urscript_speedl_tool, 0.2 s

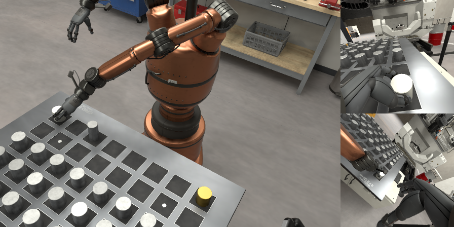R -323 643 1159, 1 100 0, -60 1 -80, 81, tips 13 -10 103, 18 89 104, 3 89 105, -11 90 102. L -396 876 923, -63 77 15, 22 -1 98, 45, tips 13 -10 105, 20 -68 106, 6 -67 105, -9 -36 47. Camera 1808, 5 67 74, 100 -8 0

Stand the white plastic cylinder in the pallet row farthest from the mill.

speedl(in_tool([0.000, 0.000, 0.000, 0.00, 0.00, 0.00]), a=5) # right
rq_move(0) # right
set_thumb([0.000, 0.000, 0.000]) # right
set_index([0.000, 0.000, 0.000]) # right
set_middle([0.000, 0.000, 0.000]) # right
set_ring([0.000, 0.000, 0.000]) # right
speedl(in_tool([0.009, -0.001, -0.010, 0.00, 0.00, 0.00]), a=5) # left
rq_move(108) # left
set_thumb([0.002, 0.048, 0.003]) # left
set_index([0.001, -0.021, 0.000]) # left
set_middle([0.000, -0.028, 0.003]) # left
set_ring([0.000, 0.000, 0.000]) # left
